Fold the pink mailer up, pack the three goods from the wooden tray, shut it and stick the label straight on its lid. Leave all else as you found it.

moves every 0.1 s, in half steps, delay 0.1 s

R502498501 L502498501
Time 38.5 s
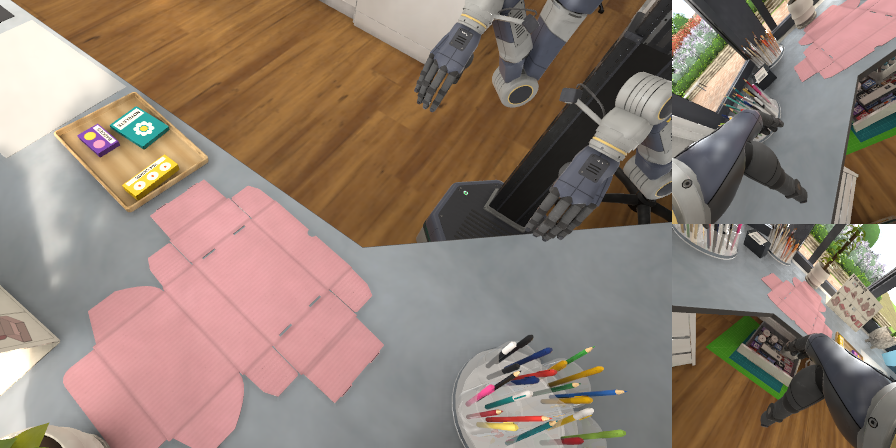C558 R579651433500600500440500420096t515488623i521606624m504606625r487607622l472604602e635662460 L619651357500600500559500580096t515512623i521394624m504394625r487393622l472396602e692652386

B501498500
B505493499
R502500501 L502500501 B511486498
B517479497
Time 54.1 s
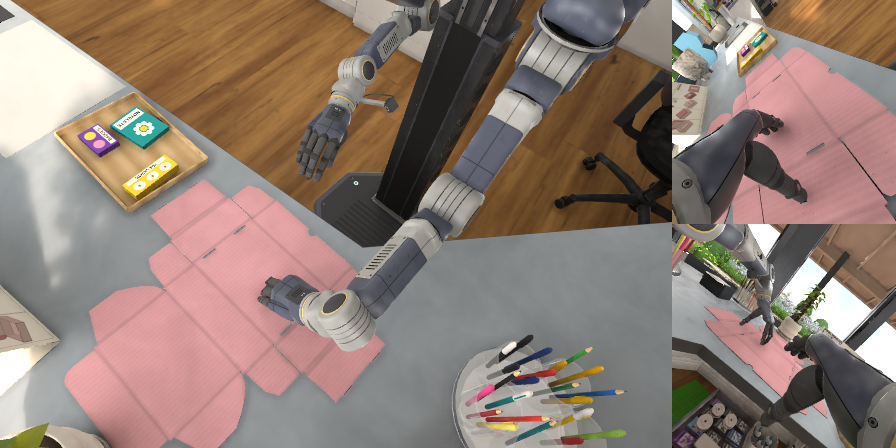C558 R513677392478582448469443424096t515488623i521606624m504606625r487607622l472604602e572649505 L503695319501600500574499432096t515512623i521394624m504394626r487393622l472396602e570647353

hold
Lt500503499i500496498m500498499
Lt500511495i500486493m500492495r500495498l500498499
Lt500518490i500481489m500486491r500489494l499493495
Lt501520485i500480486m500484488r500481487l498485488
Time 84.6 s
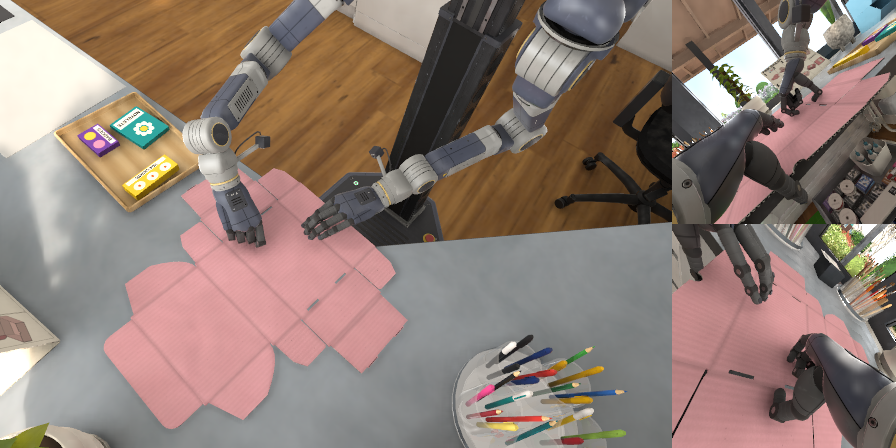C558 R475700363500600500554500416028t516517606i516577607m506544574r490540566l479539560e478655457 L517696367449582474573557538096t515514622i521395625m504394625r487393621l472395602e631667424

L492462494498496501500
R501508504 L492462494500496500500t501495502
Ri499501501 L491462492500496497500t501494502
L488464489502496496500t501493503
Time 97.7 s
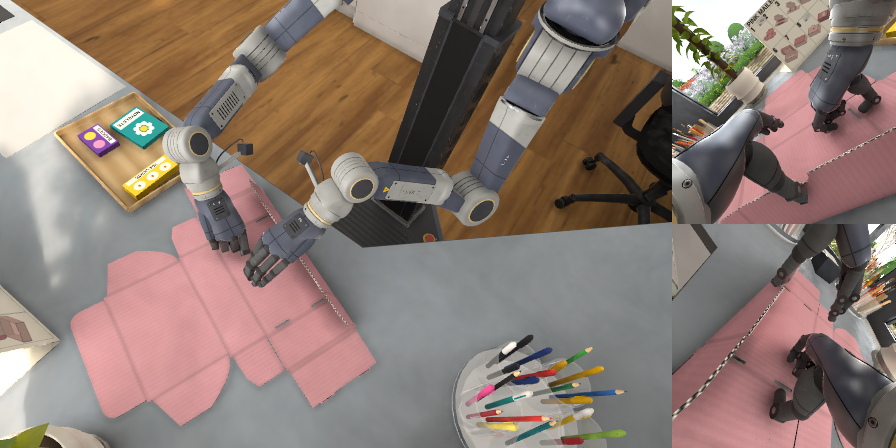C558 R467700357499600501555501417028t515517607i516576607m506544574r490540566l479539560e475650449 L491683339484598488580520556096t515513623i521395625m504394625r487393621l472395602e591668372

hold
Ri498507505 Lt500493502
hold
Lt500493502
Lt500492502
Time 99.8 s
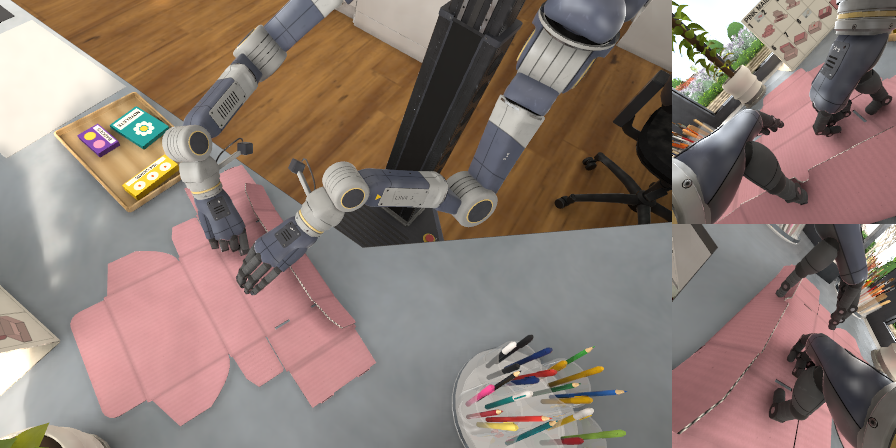C558 R467700357499600501555501417029t516517607i516578607m506544574r490540566l479539560e475650449 L488686336484598489580519557096t514512622i521395625m504394625r487393621l472395602e589667371

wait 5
Lt500496501
Lt501496501
hold
Rt500500499
hold
hold
hold
hold
Ri499506505 Lt501495501
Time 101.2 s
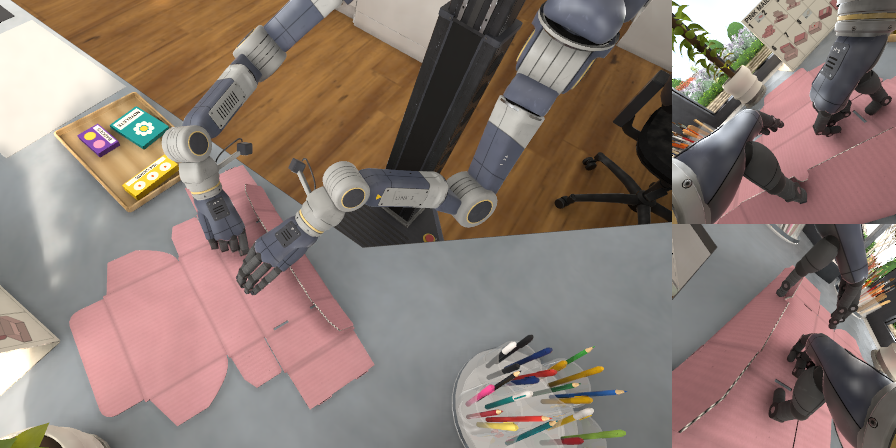C558 R467700357500600500555501417028t516517606i516577608m506544574r490540566l479539560e475650449 L488686336484598489580520557096t515513622i521395625m504394625r487393621l472395602e589667371

hold
hold
hold
hold
Lt501496501
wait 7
Ri498506505 Lt502496501
hold
Ri498506506
hold
hold
hold
R501524507i498507505
hold
Lt501495501
Ri498507504
hold
R501524507
hold
L500500500498502501500
L510492502497504503500
L518486505495504504500
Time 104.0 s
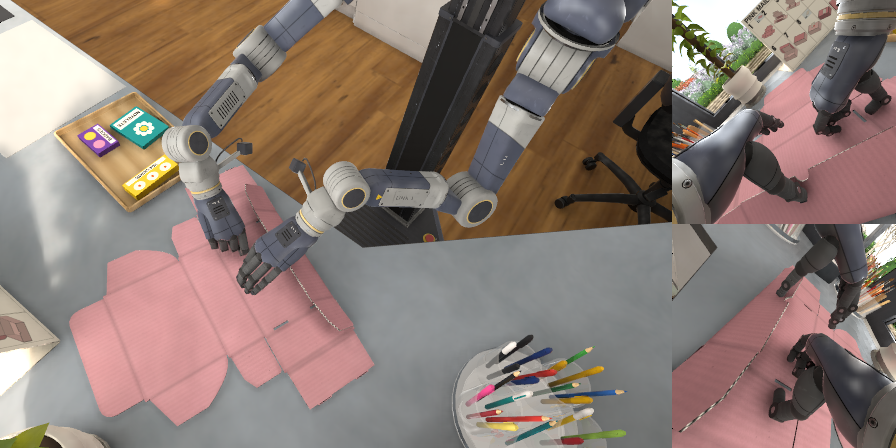C558 R467700357500600501555501417028t516517606i516577608m506544574r490540566l479539560e475650449 L488685336483598488581520555096t517511623i521395625m504394625r487393621l472395602e590668371

L521486511
L523490514t498498500
L527494519500502500500
L528496520
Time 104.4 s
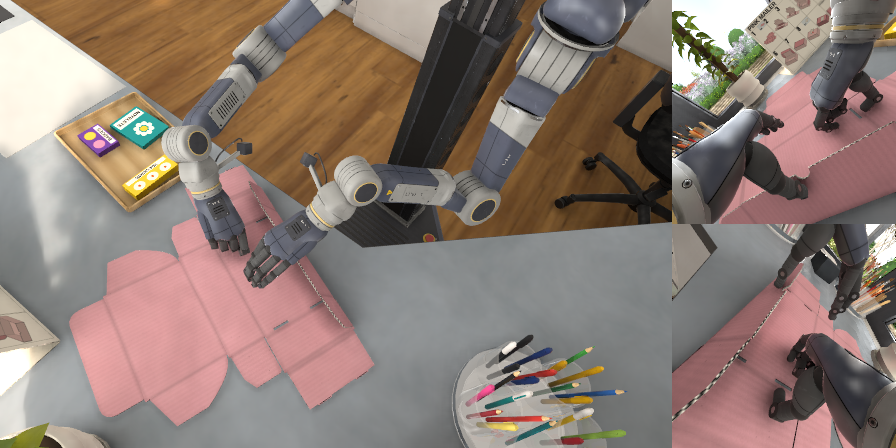C558 R467700357500600501555501417028t516517606i516578608m506544574r490540566l479539560e475650449 L493682339482598487581522554096t517508623i521395625m504394625r487393621l472395602e594670375

Ri499506504 L530500519t498499501
L527504519
L525510516
L523516514t500502500
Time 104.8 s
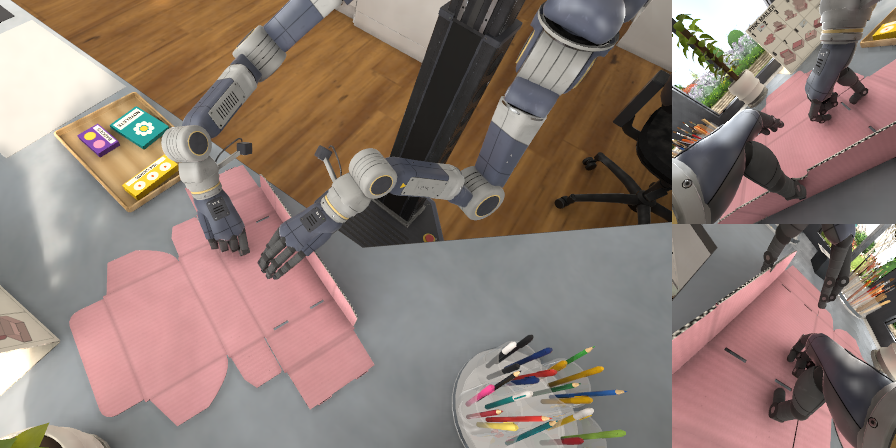C558 R467700357500600501555501417028t516517606i516578607m506544574r490540566l479539560e475650449 L499683343482598488582522554096t515508624i521395625m504394625r487393621l472395602e599672381

L522522510t501504499
L517518507
Ri499505504 L510510502
hold
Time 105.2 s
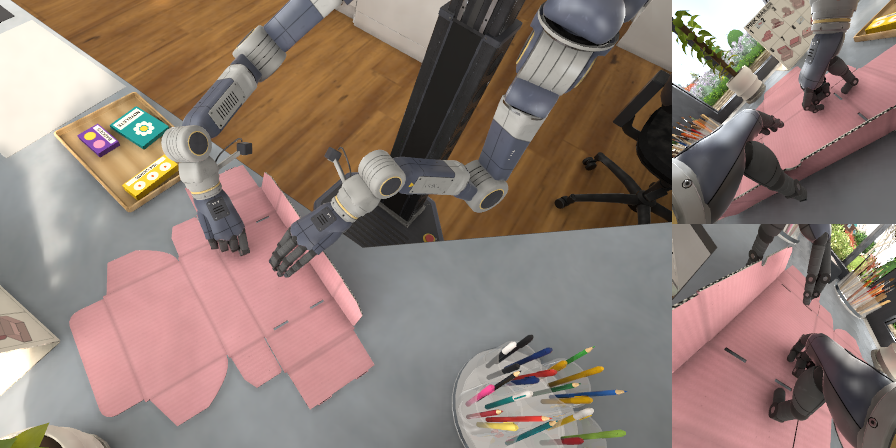C558 R467700357500600501555501417028t516517606i516578607m506544574r490540566l479539560e475650449 L503686345482598487582522553096t515512623i521395625m504394625r487393621l472395602e602674386

hold
hold
hold
hold
hold
Ri498505504
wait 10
Ri499504505
hold
hold
hold
L508506506503500497500t500491502i500504501m500504500r500505500l500503502
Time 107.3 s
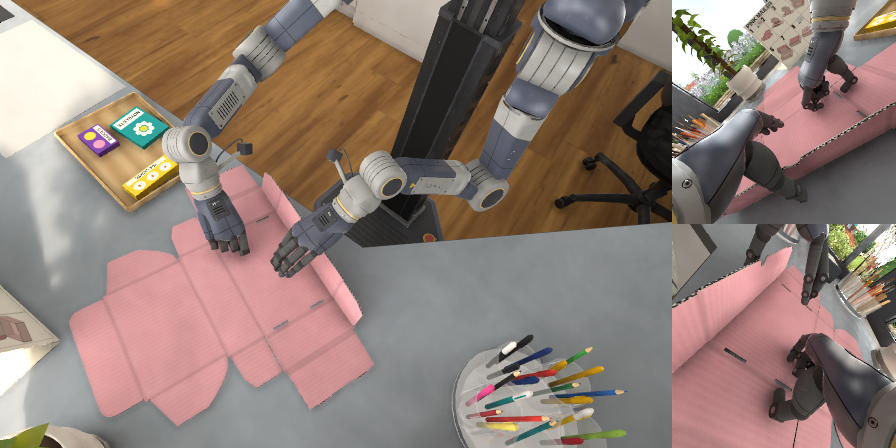C558 R467700357500600501555501417028t516517606i516577607m506544574r490540566l479539560e475650449 L503686345482598488582522554096t515512623i521395625m504394625r487393621l472395602e602674386

L516512512505500493500i500505501m500505500r500506500
Ri498505505 L519512513505500493500t500492501m500505500r500506500l500503502
L519512513505500493500t499495500i500499499m500505500r500506500l500504502
L516512510503500495500m500505500r500506500
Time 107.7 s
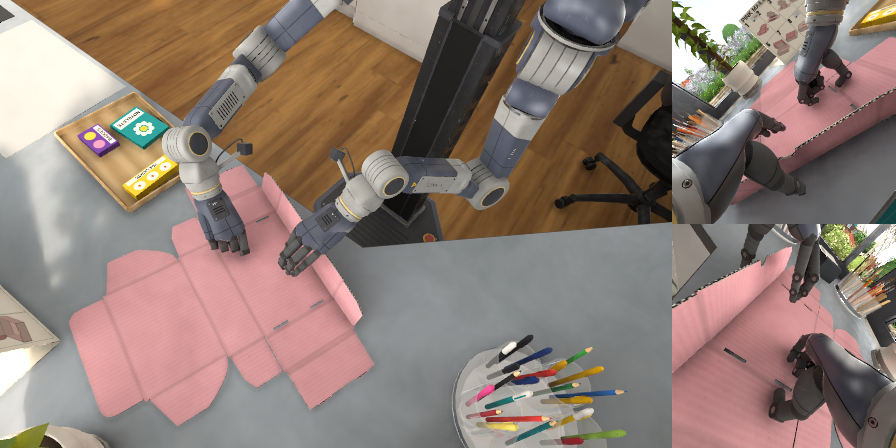C558 R467700357500600501555501417028t516517606i516577607m506544574r490540566l479539560e475650449 L507689348487599491582516554085t515502625i521405627m504400625r488401621l472399604e604674388

L511508506502500496500t500496500i500496498m500505500r500506500l500503501
L505504503503500497500t500496500i500491498m500505500r500506500
Lt500496500m500505500r500506500l500496498
Lt500496500m500505500r500506500l500495498
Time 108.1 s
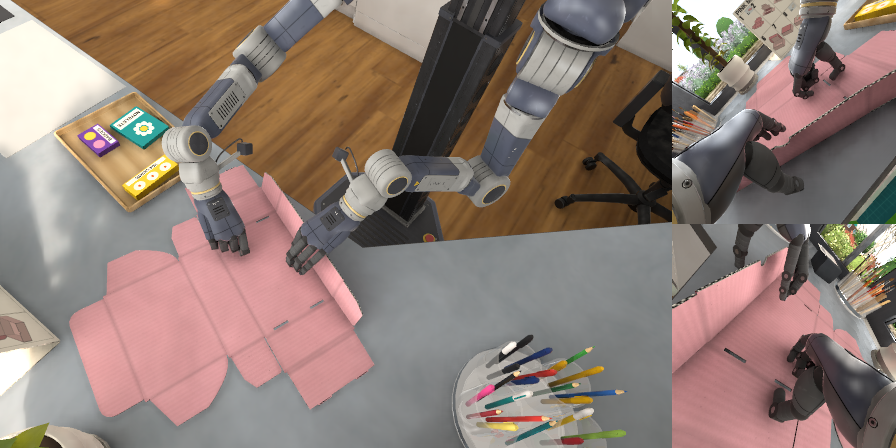C558 R467700357500600501555501417028t516517606i516577607m506544574r490540566l479539560e475650449 L509690349488599493583514554079t515497625i521400626m504406625r488409621l472401605e604675389

Ri499506504 Lt500496500m500505500r500506500l500496498
Lt500496500m500505500r500506500
Lt500496500m500505500r500506500l500504502
Lt500497500m500505500r500505500l500505503
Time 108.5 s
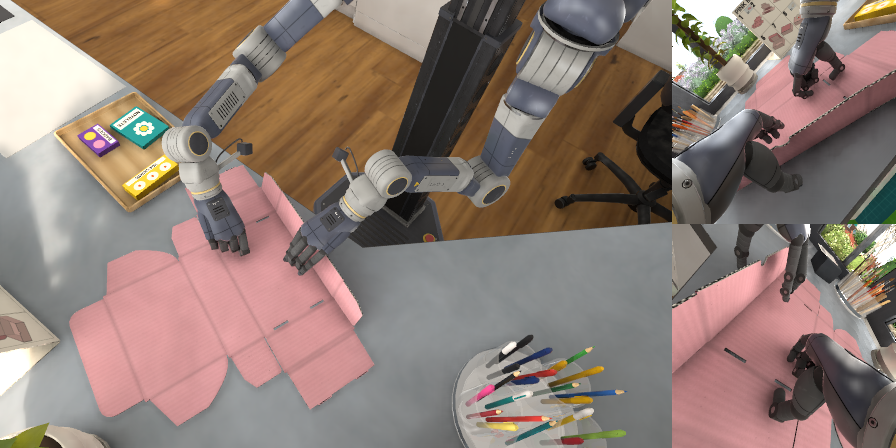C558 R467700357500600501555501417028t516517606i516577607m506544574r490540566l479539560e475650449 L509690349489599493583514554074t515494625i521398625m504412625r488415621l472400605e604675389

Ri498505505 Lt500497500m500505500r500505500l500505502
Lt500497500m500505500r500505500l500504502
Lt500497500m500505500r500505500l500501501
Lt500497500m500505500r500505500l500508502
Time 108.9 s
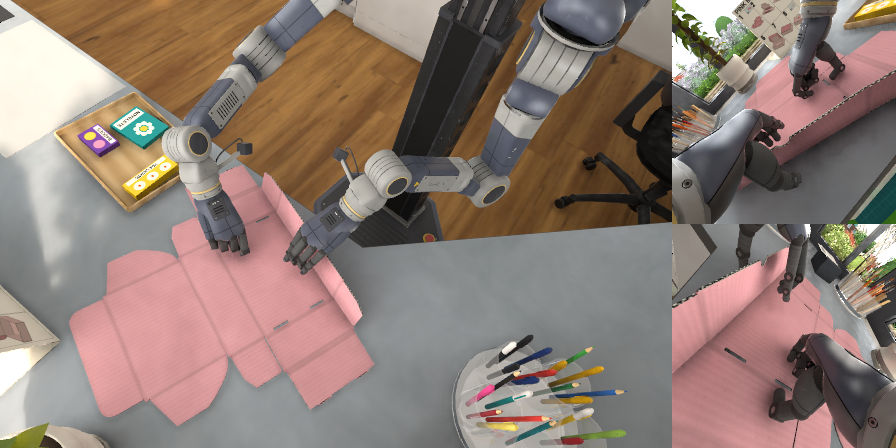C558 R467700357500600501555501417028t516517606i516577607m506544574r490540566l479539560e475650449 L509690349489599493583514554066t515490625i521398625m504419625r488422621l472406607e604675389

Lt500497500m500505500r500505500l500504502
Lt500497500m500505500r500504500l500505501
Lt500497500m500505500r500504500l500501499
Lt500497500m500505500r500504500l500500499
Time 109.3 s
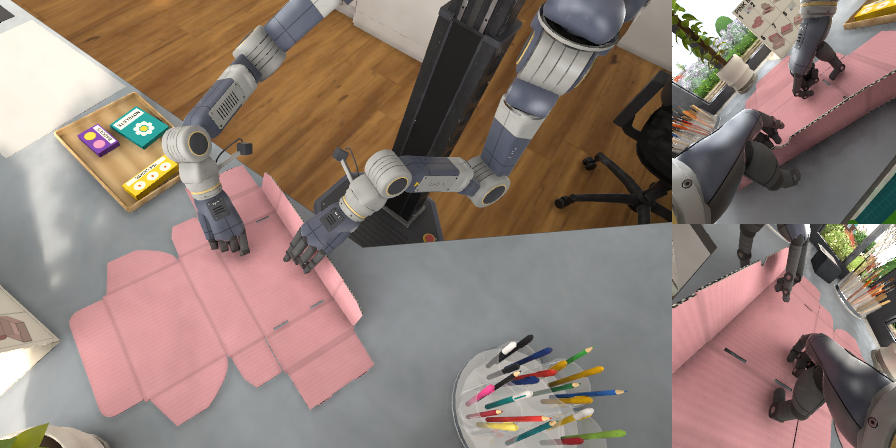C558 R467700357500600501555501417028t516517606i516577607m506544574r490540566l479539560e475650449 L509690349488599493583514554060t515486625i521398625m504425625r488428621l473416611e604675389

Lt500497500m500505500r500504500l499498499
Lt500497500m500505500r500504500l499497498
Lt500496500m500505500r500504500l499497498
Lm500505500r500504500l499492498
